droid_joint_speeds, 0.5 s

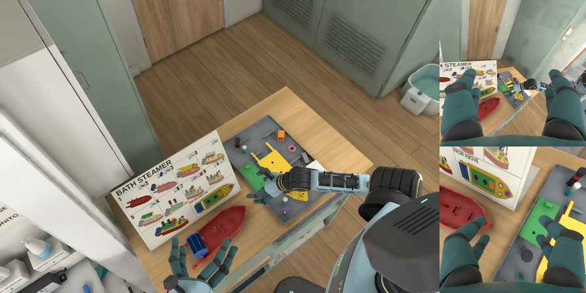R joints -27 33 -3 123 14 -53 112, 419 -289 100, 62 3 -78, 4 -100 -1, 83, tips 19 -50 131, 19 50 131, -19 50 131, -19 -50 131. L joints 22 50 -9 131 -73 54 -97, 415 73 493, 25 -95 -18, -87 -30 38, 112, tips 19 66 131, 19 -66 131, -19 -66 131, -19 66 131. Torso joints 849. Base. Camera 254 215 1241, 28 -45 -85, -89 -45 -6

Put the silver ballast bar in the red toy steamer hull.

[-0.24, -0.11, 0.49, -0.01, 0.04, -0.16, 0.27, 0.25, 0.000, 0.000, 0.000, 0.000, 0.000, 0.000, 0.000, 0.000, 0.000, 0.000, 0.000, 0.000, 0.00, 0.00, 0.00, 0.00, 0.00, 0.00, 0.00, 0.00, 0.000, 0.000, 0.000, 0.000, 0.000, 0.000, 0.000, 0.000, 0.000, 0.000, 0.000, 0.000, 0.000, 0.000, 0.000, 0.000]
